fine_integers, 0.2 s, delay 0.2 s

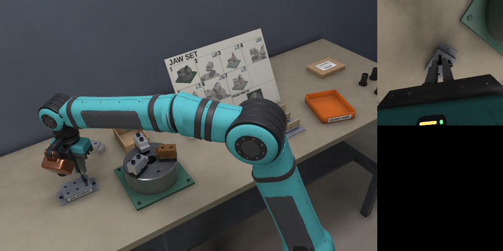R 768 280 72, 0 0 -100, -90 -44 0, 12. Camera -68 611 858, 56 -55 -62, -74 -67 -7
76765,28021,7214,26652,-16591,15,1170

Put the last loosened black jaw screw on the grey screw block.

76794,28035,5667,26646,-16590,9,0
